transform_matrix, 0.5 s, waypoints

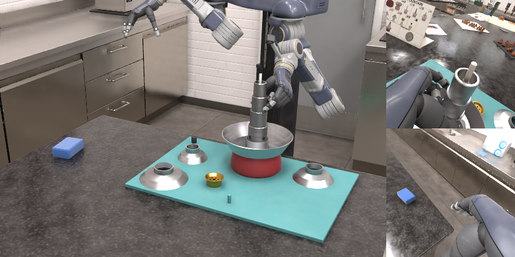R 473 -153 334, 24 34 -91, 82 -57 0, 96, tips 15 -12 123, 21 106 124, 4 106 125, -13 107 122, -28 104 102. L 445 449 223, 73 -20 -65, -26 -97 0, 36, tips 15 -11 124, 16 -82 125, 6 -43 70, -10 -41 61, -21 -40 55. Base. Camera 1536 1494 776, -57 -72 -39, -78 62 0
right matrix: 0.516 0.823 0.237 0.473 0.748 -0.568 0.343 -0.153 0.417 0.000 -0.909 0.334; gripper: 0.096; thumb: 0.015 -0.012 0.123; index: 0.021 0.106 0.124; middle: 0.004 0.106 0.125; ring: -0.013 0.107 0.122; little: -0.028 0.104 0.102
left matrix: 0.629 -0.260 0.733 0.445 -0.171 -0.966 -0.196 0.449 0.758 -0.002 -0.652 0.223; gripper: 0.036; thumb: 0.015 -0.011 0.124; index: 0.016 -0.082 0.125; middle: 0.006 -0.043 0.070; ring: -0.010 -0.041 0.061; little: -0.021 -0.040 0.055
base: 0.000 0.000 0.000

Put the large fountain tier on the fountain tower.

right matrix: 0.516 0.823 0.237 0.473 0.748 -0.567 0.343 -0.153 0.417 0.000 -0.909 0.334
left matrix: 0.628 -0.259 0.733 0.431 -0.174 -0.966 -0.192 0.451 0.758 -0.007 -0.652 0.259; gripper: 0.054; thumb: 0.015 0.003 0.124; index: 0.015 -0.096 0.125; middle: 0.006 -0.044 0.074; ring: -0.010 -0.040 0.066; little: -0.021 -0.039 0.058
